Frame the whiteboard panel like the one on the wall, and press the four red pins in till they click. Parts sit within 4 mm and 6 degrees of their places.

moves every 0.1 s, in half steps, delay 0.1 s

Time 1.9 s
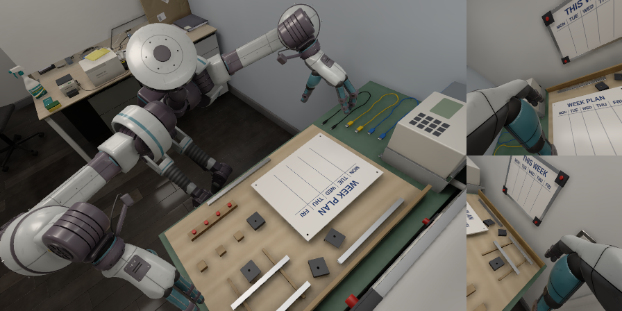C549 R434652286500600499584499446119t521486652i530630654m506630655e313650320 L550644416500600500416500554119t522514652i530370654m506370654e543635536

hold
R500496500 L500496500
R500488500e496484502 L499486502e505512489
R497474501e495470504 L499474502e507514481
R497462501e493456507 L499466502e509506477
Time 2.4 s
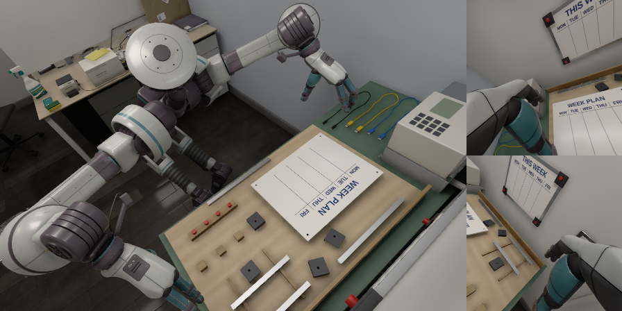C549 R434650286500600499584499446119t521486652i530630654m506630655e313649321 L550642416500600500416500554119t522514652i530370654m506370654e543636535

R499456502e493446507 L499456502e505498477
R499456502e493444507 L499454502e504490479
R498456499498500499500e490444508 L500456500e501482484
R498456499e490444508 L500458500e498476487
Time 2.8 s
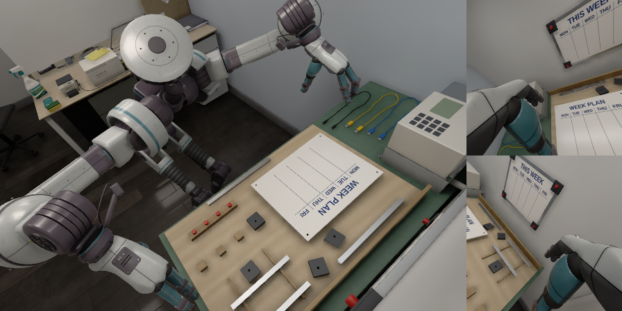C549 R434641286500600499584499446119t521486652i530630654m506630655e312638322 L550633417500600500416500554119t522514652i530370654m506370654e544636531

R500456500e493442507 L498458499e497474489
R500458500e494444506 L500458500e497474489
R501458498e494444506 L502458501e497474489
R500452500e493440507 L501452498e497470489
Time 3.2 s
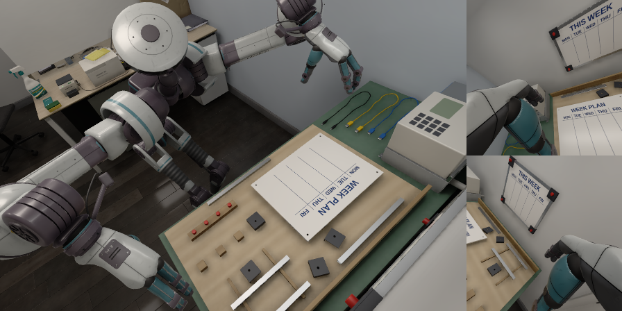C549 R434632286501600498584499446119t521486652i530630654m506630655e311626324 L549624417500600500416500554119t522514652i530370654m506370654e544631528

R500452500e493438507 L500452500e497468489
R500452500e493440507 L500452500499500497500e496468491
R498454499e493442507 L500456500e497468493
R500452500e492440509 L500452500e496466491
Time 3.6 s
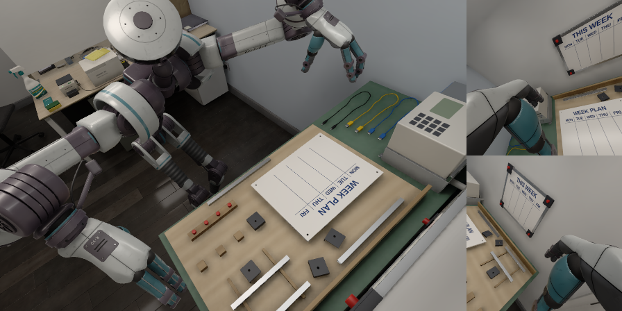C549 R434622286501600498584499446119t521486652i530630654m506630655e309612325 L549614417501600500416501554119t522514652i530370654m506370654e543624526

R500456500501502498500e493442507 L500456500e496468491
R500452500e495440509 L500454500e496468488
R498454499e495442509 L500456500e495470490
R498458499e495442509 L500456500e495470490
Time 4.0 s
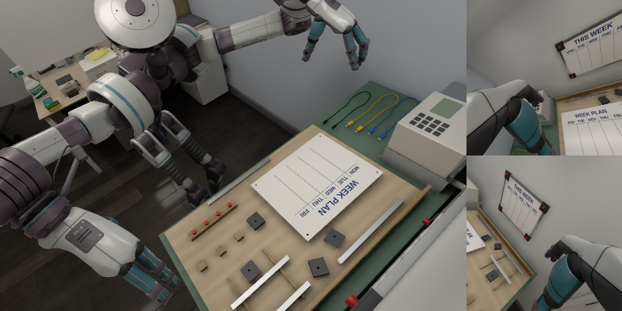C549 R434612286501600499584498446119t521486652i530630654m506630655e308600327 L549604417501600500416501554119t522514652i530370654m506370654e542617524

R500462500e495442509 L500460500e494470491
R500460500e495440509 L500462500e494472491
R500464500e495442509 L500466500e494476491
R501474498e496448507 L501476498502500501500e494484491
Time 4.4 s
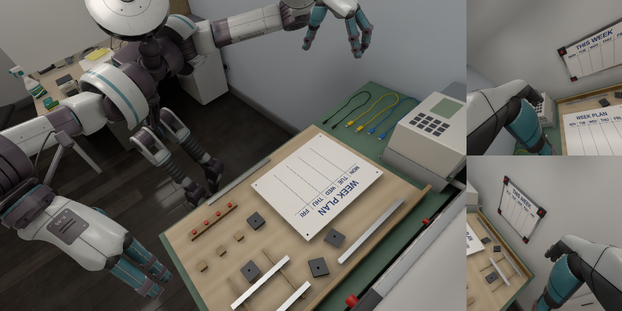C549 R434603286501600499584499446119t521486652i530630654m506630655e307587329 L549595417501600500416501554119t522514652i530370654m506370654e541611522

R503486499499500502500e498460503 L503488499e494496491
R504498498e500478500 L504500498501500503500e497508489
L504506498e500512493
hold
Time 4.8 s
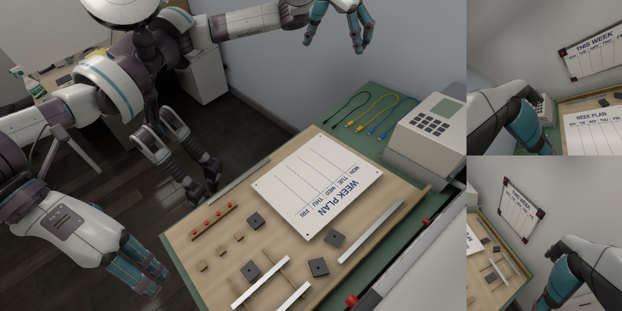C549 R434602286500600499584499446119t521486652i530630654m506630655e307578330 L550594416500600500416500554119t522514652i530370654m506370654e540610520

hold
hold
hold
B500502498
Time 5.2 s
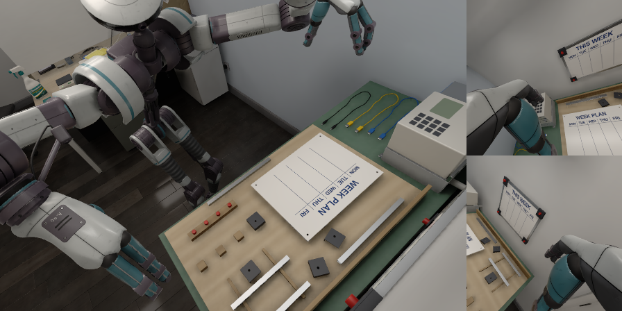C549 R434601286500600499584499446119t521486652i530630654m506630655e307579330 L550594416500600500416500554119t522514652i530370654m506370654e540611520

B502507494
B503512490
B504517486
R502498504500500500500 B505521482
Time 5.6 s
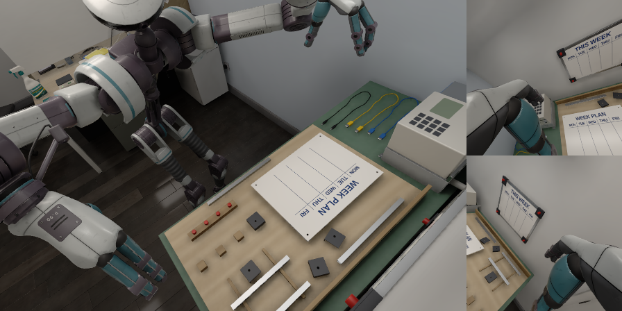C549 R432602287500600499583499444119t521486652i530630654m506630655e306579333 L551593415500600501417500556119t522514652i530370654m506370654e542611519

B506525479
B507529476
R502498501 B508532473
B509535470
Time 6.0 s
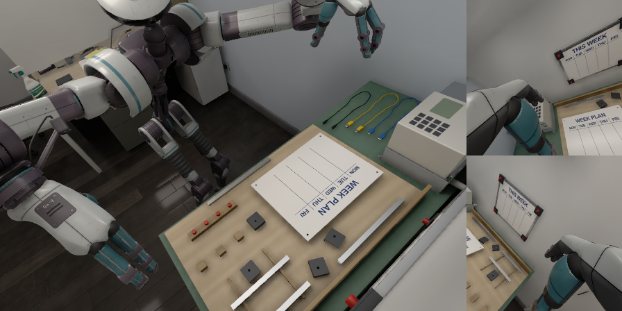C549 R428602292500600499579499439119t521486652i530630654m506630655e305579344 L554593412500600501421500561119t522514652i530370654m506370654e552611516

B510537469
B510538468
B510538468
B510538467
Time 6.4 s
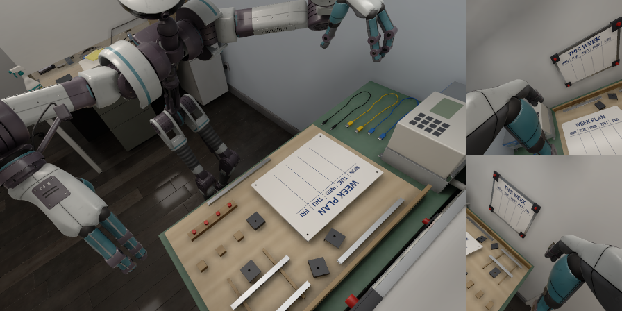C549 R423601299500600499573499432119t521486652i530630654m506630655e305579362 L559593407500600500427500568119t522514652i530370654m506370654e566611511

B510538468
B510536469
B509534471
B508532473
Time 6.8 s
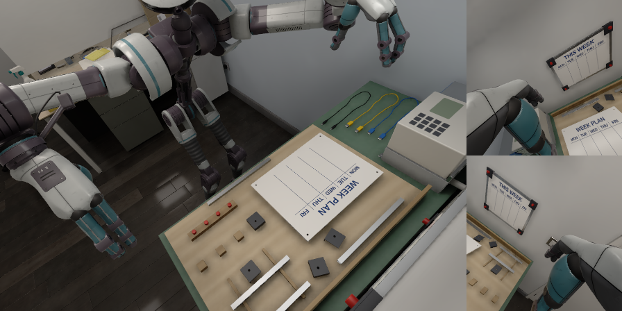C549 R418601306500600499567499426119t521486652i530630654m506630655e306579380 L564593401500600500433500575119t522514652i530370654m506370654e580611504

B507529475
B507526478
B506521482
B504517486
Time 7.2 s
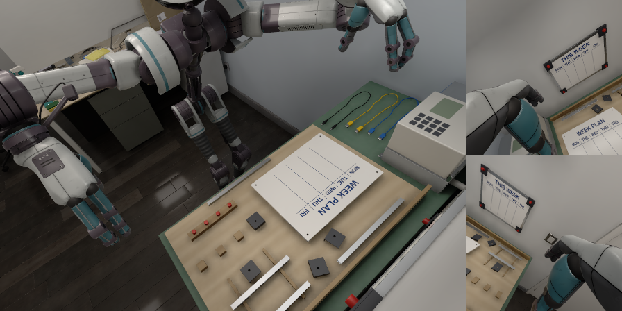C549 R414601312500600499561499421119t521486652i530630654m506630655e308579394 L566593397500600500439500579119t522514652i530370654m506370654e590611498

B503512490
B502507494
hold
hold
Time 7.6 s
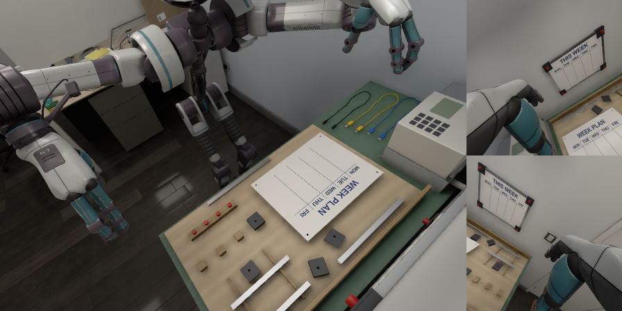C549 R413601314500600499559499420119t521486652i530630654m506630655e309579400 L568593395500600500441500581119t522514652i530370654m506370654e595611495

hold
hold
hold
hold
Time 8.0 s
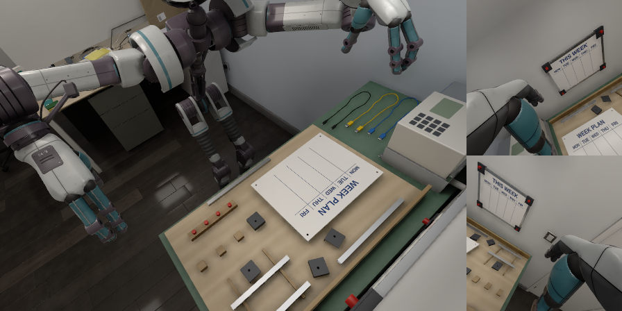C549 R413601314500600499559499420119t521486652i530630654m506630655e309579400 L567593395500600500441500581119t522514652i530370654m506370654e595611495

hold
hold
hold
Rt502501500i500501500
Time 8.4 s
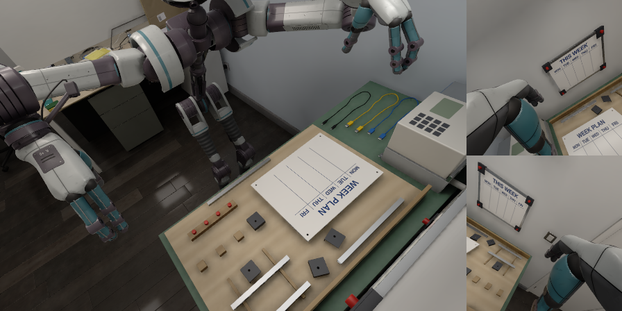C549 R413601314500600499559499420119t521486652i530630654m506630655e309579400 L567593395500600500441500581119t522514652i530370654m506370654e595611495

Rt530519503i501512495m500506499
Rt564554493i503523488m500521496
Rt572589470i506540473m500541487
Rt538608446i507537471m501548476
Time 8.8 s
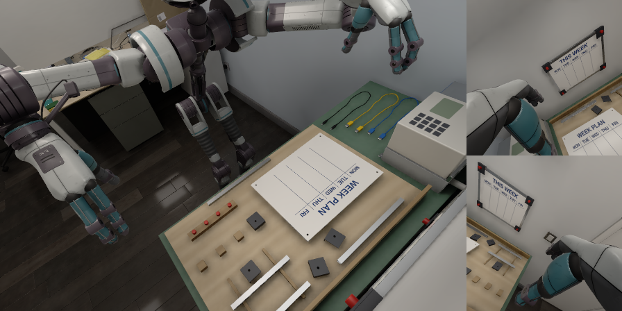C549 R413601314500600499559499420106t569517652i532644647m506644653e309579400 L567593395500600500441500581119t522514652i530370654m506370654e595611495

Rt490594446i505529474m501531481
Ri502512487m501516486
Rt482519490i500503497m500506494
Rt494497505i494482516m499488509
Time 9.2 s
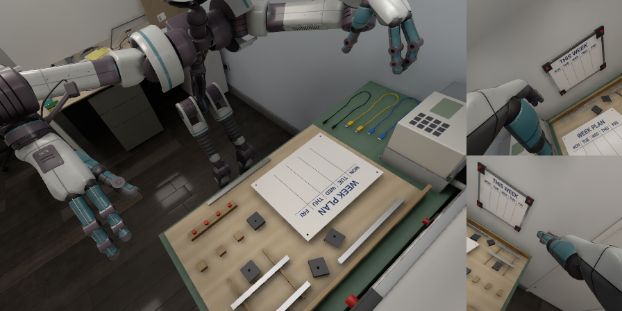C549 R413601314500600499559499420035t580624593i537675623m507685630e309579400 L567593395500600500441500581119t522514652i530370654m506370654e595611495

Rt495479514i488444533m499435526
Rt483463515i489407530m500384500
Rt468450506i495410513m502389459
Rt460449493i500444500m503435440
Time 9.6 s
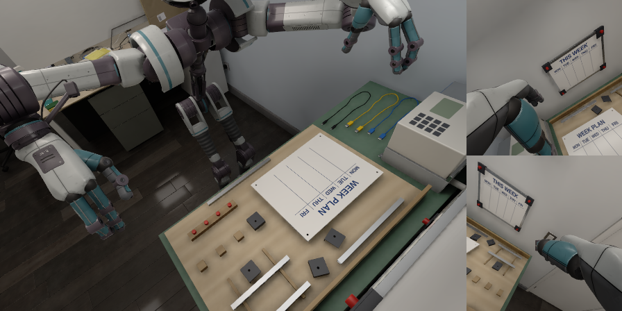C549 R413601314500600499559499420000t570606608i525622656m505619654e309579400 L567593395500600500441500581119t522514652i530370654m506370654e595611495

Rt473466491i501477496
Rt486483495m501497485
Rt494498496i501495499m501500496
R508504501t498499498i501495499 L506500503500498500500
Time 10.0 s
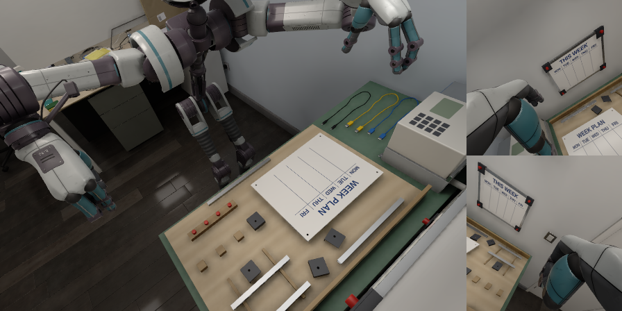C549 R413601314500600499559499420000t534555603i525564655m508554594e309579400 L567593395500600500441500581119t522514652i530370654m506370654e595611495

R528516503t498499498i501496499m500500499 L518500514500492500500e510484530
R551532508498500498500 L534500525500488500500e517468552
R575544512496500497500t499501498 L550498538500482500500e519456571
R589552515494500497500t499501498 L557500543500478500500e518452579
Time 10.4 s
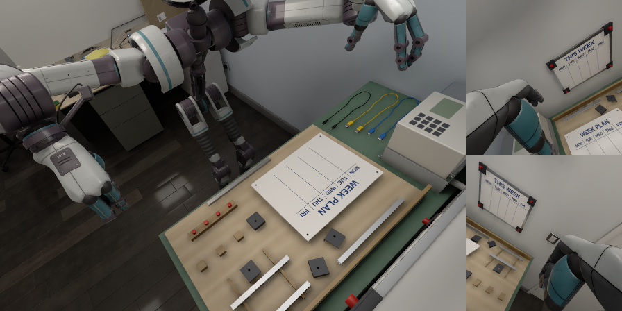C549 R420606315501600498559498420000t531554601i526561654m509554593e311576400 L572594398500600501436500577119t522514652i530370654m506370654e596607500

R595554516494500497500t499501499 L559496544498478500500e515450582
R595560516497500495500t499501499 L555500541498478500500e511456580
R595556514497498495500 L545498533498482500500e506462564
R593556514495498495500 L530498524500488500500e502468545
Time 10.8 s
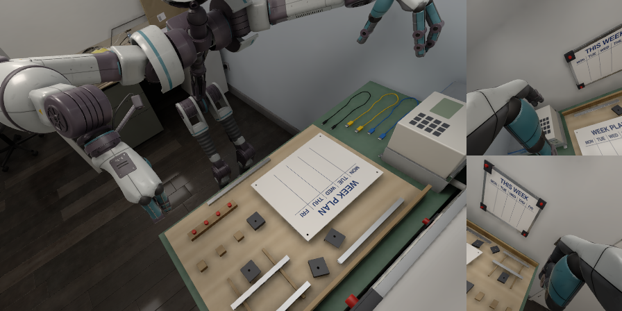C549 R440617318502600495559495420000t530554600i526561654m508554593e320566396 L584593407500600500424500565119t522514652i530370654m506370654e599598516

R593558514495500495500 L514502511500494500500e500484522
R595558514495500495500
R595558514495500495500
R595558514
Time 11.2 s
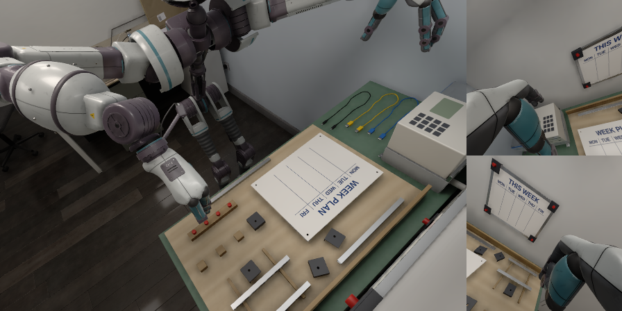C549 R459628321505600492560491420000t530555600i526561654m508554593e335556390 L587593409500600500422500562119t522514652i530370654m506370654e600593522

R595556514497498495500
R595556514495498495500
R593558516495500495500
R595556516495500495500
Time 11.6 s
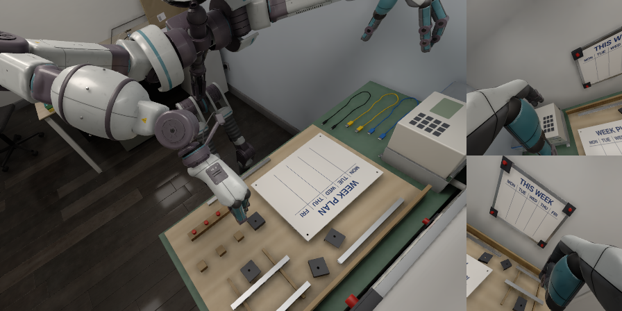C549 R479640324507599489560487421000t530555600i526561654m508554593e354550382 L587593409500600500422500562119t522514652i530370654m506370654e600593522

R595556514495500495500e588522456 L502500500
R595558514495498495500e577550447
R595560516e570574442
R595558514495500495500e569578446
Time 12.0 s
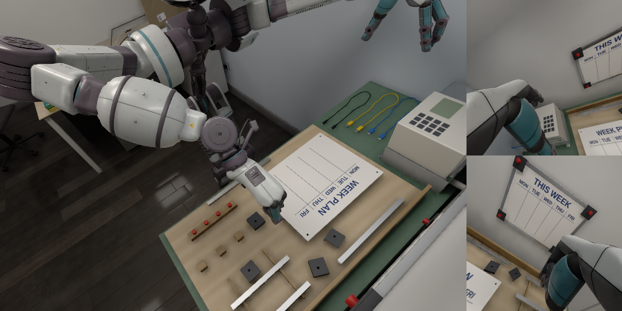C549 R499651327510599486560483422000t530555600i526561654m508554593e373554373 L587593410500600500422500562119t522514652i530370654m506370654e600593522

R595558514495500495500e572580451
R597556516495498495500e570588454
R597556516495498495500e575586461
R595558514495500495500e579586468
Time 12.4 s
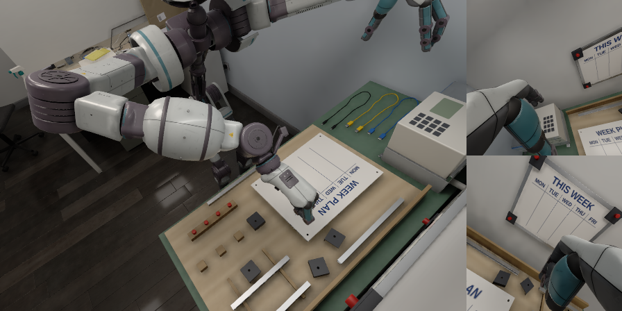C549 R519663329512598484560480422000t530555600i526561654m508554593e388570363 L587593409501600500422500562119t522514652i530370654m506370654e600593522

R595556514495500495500e586574478
R589554513495500495500
R577544511495500495500
R569538511495500495500e557570490
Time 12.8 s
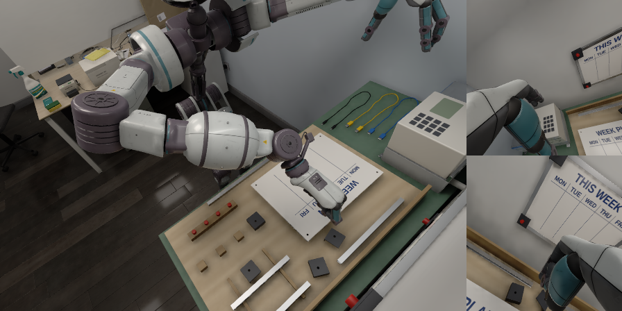C549 R538674332514597481559476423000t530555600i526561654m508554593e406584358 L587593409501600500422500562119t522514652i530370654m506370654e600593522

R563534512495498495500e534614484
R553536510e513636484
R544522504e510636492
R522520504498500498500e501600496
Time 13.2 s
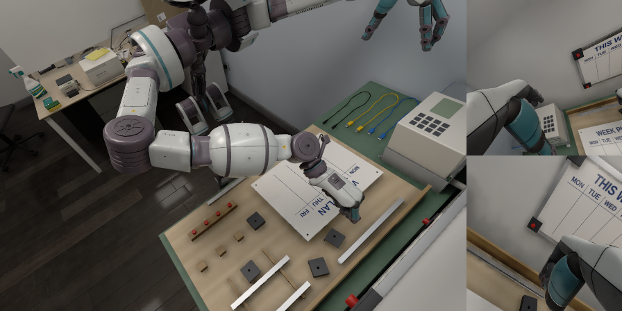C549 R550680334516596479559474424000t530555600i526561654m508554593e415603356 L587593409501600500422501562119t522514652i530370654m506370654e600593522

Re496546499
hold
hold
R498504500
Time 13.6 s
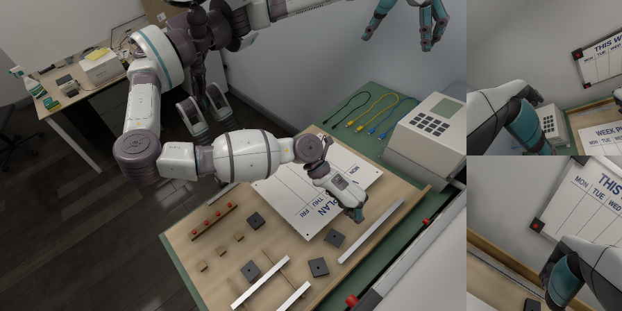C549 R552682334517596478558473424000t530555600i526561654m508554593e415616355 L587593409500600500422500562119t522514652i530370654m506370654e600593522

hold
L500500498
hold
R494496501
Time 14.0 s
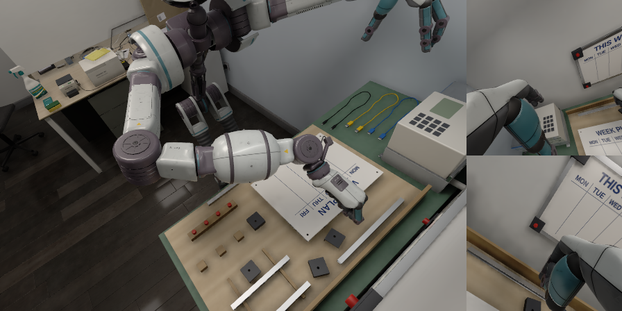C549 R552682333517596478558473424000t530555600i526561654m508554593e415616355 L587593409500600500422500562119t522514652i530370654m506370654e600594522

R473484503e482460497
R448470504e462422497
R424454504e435420498
R407448505502500502500e416430500
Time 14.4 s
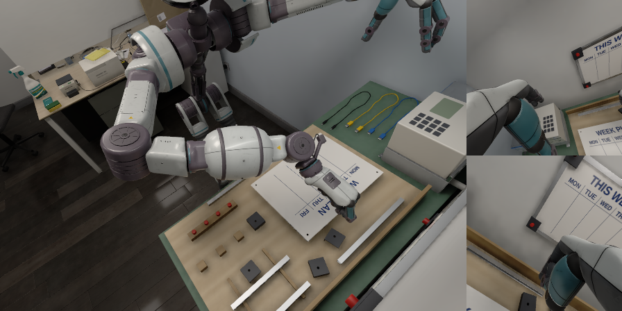C549 R545678334517596478559472424000t530555600i526561654m508554593e411609355 L587593409500600500422500563119t522514652i530370654m506370654e600594522

R398456503e407430505
R396460499505502505500e403442508
R398464493507502505500e402468510
R396472492509500508500
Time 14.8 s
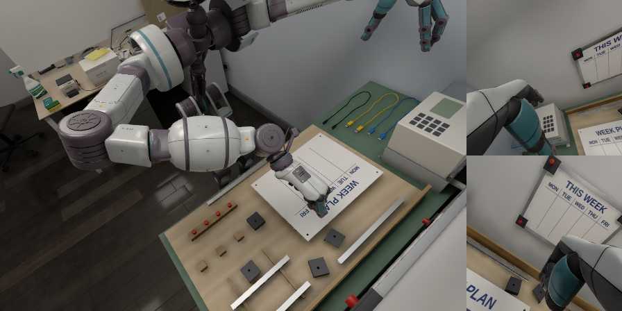C549 R524669335516597479558474423000t530555600i526561654m508554593e392595356 L587593409500600500422500563119t522514652i530370654m506370654e600593522

R394474490509500508500
R396468488507500505500
R394472490507500505500
R394472490507500505500e396500531
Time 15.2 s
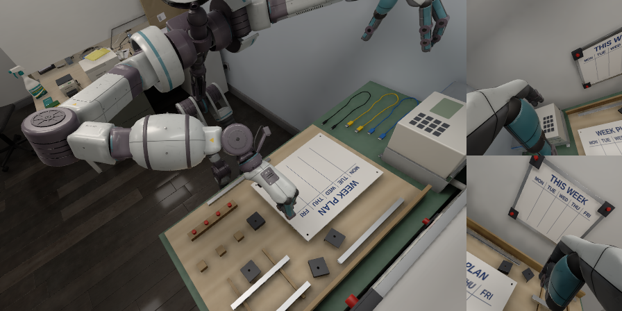C549 R502663334512598484559480422000t530555600i526561654m508554593e371592359 L587593409500600500422500563119t522514652i530370654m506370654e600594522

R396470490507502505500e400510534
R396472488509502506500
R396474490509500508500
R396470488507500507500
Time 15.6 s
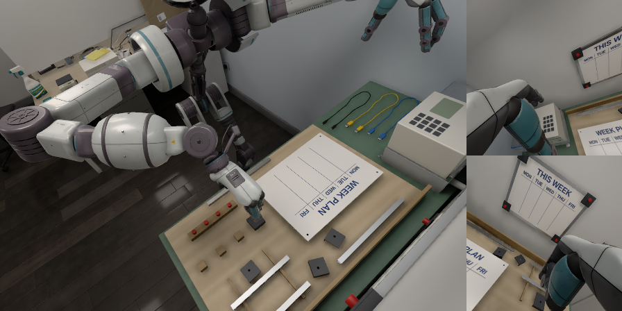C549 R483659333509599488559485421000t530555600i526561654m508554593e349593366 L587594409500600500422500562119t522514652i530370654m506370654e600594522

R396472490507500505500
R396472490507500505500
R396472488507500505500
R396472488507500505500
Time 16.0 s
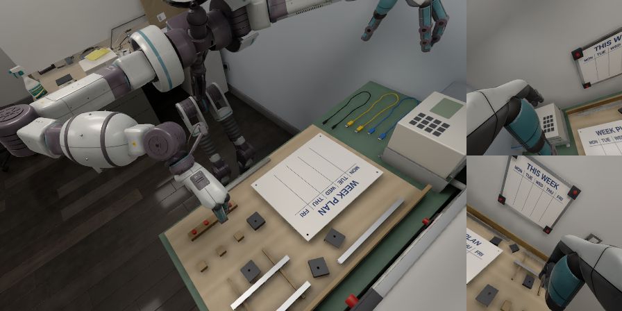C549 R458653331505600493560492420000t530555600i526561654m508554593e329597377 L587593409500600500422500563119t522514652i530370654m506370654e600594522

R398472489507500507500
R404474490507502507500
R422478491505502505500
R444484493504500503500
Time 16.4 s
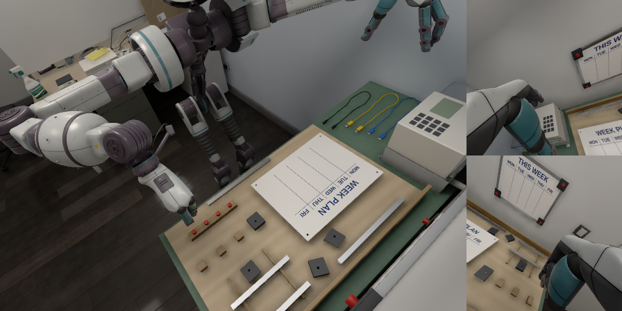C549 R437648330501600498559498420000t530555600i526561654m508554593e315605387 L587593409500600500422500563119t522514652i530370654m506370654e600594522

R472492495
R493498497502500502500
hold
hold
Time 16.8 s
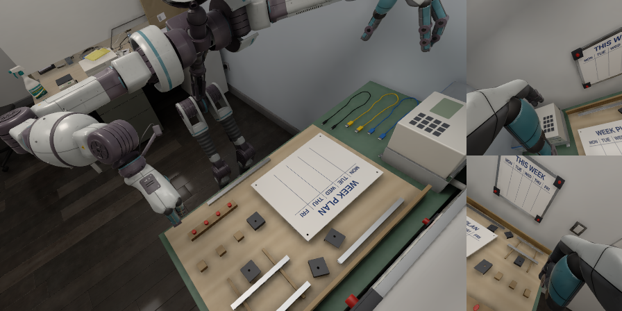C549 R432646329500600500560499420000t530555600i526561654m508554593e311608391 L587593409500600500422500562119t522514652i530370654m506370654e600594522

hold
hold
R498498500
R498498500
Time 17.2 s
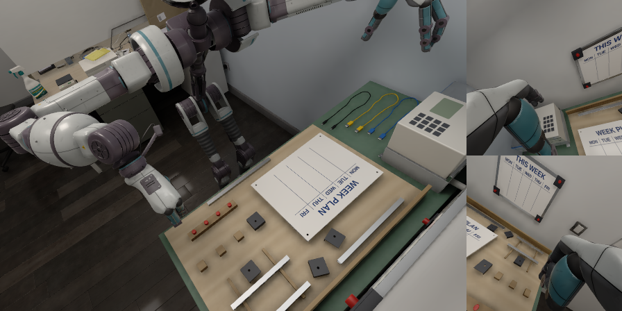C549 R432646329500600500560500420000t530555600i526561654m508554593e311608391 L587593409500600500422500562119t522514652i530370654m506370654e600594522

hold
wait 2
R498500500
R496500497
R495500495500502500500
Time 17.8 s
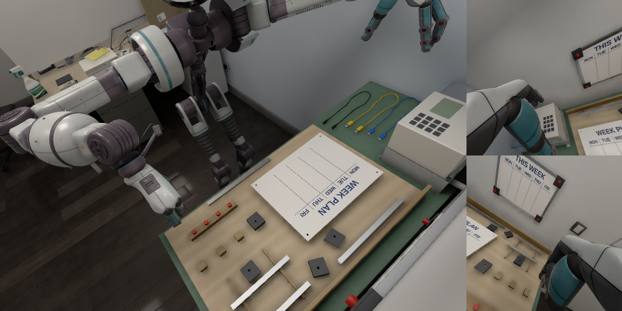C549 R432646329500600500560500420000t530555600i526561654m508554593e311608391 L587593409500600500422500562119t522514652i530370654m506370654e600594522

R491500494
R489502492500504500500
R486502489
R484500489498504500500
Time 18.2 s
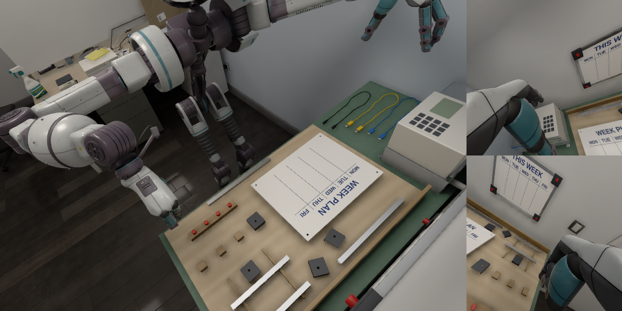C549 R430646327500600500558500418000t530555600i526561654m508554593e310608392 L587593409500600500422500562119t522514652i530370654m506370654e600594522

R480500488498504500500
R478502486498506500500
R477504483500506500500
R475504483500506500500
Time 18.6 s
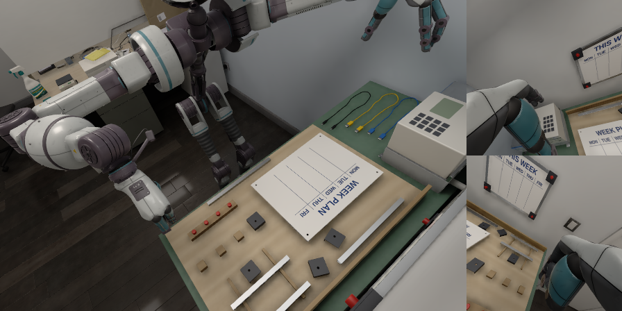C549 R425646325501600499555499417000t530555600i526561654m508554593e308610394 L587593409500600500422500562119t522514652i530370654m506370654e600594522

R473504483500506500500
R471506480498508500500
R469506480498508500500
R467508480500508500500
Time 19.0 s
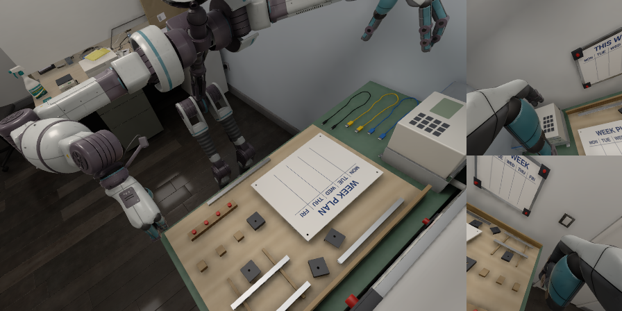C549 R420647321501600499551498414000t530555600i526561654m508554593e307613396 L587593409500600500422500562119t522514652i530370654m506370654e600594522

R467508480500508500500
R467512480500508500500
R467514480500508498500
R469516480500508498500
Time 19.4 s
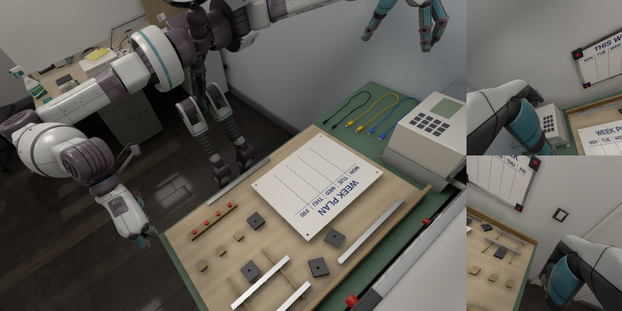C549 R414649317501600499546498411000t530555600i526561654m508554593e304616398 L587593409500600500422500562119t522514652i530370654m506370654e600594522

R471516480500508498500
R471520480500508498500
R473522481502506498500
R477524481502506498500
